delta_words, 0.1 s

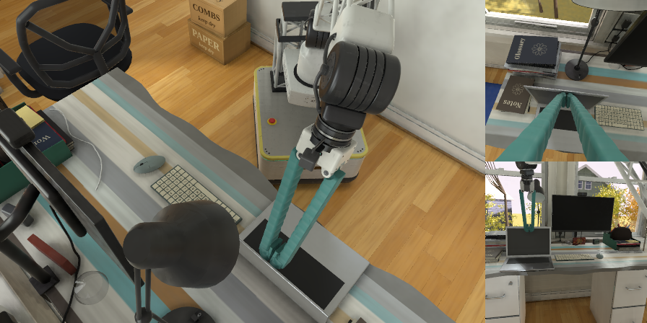R 72 759 319, -23 94 -25, -73 0 68, 0. Camera 976, 0 81 59, 100 0 0

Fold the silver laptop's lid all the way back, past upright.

R left 12 down 5 near 14 open 1
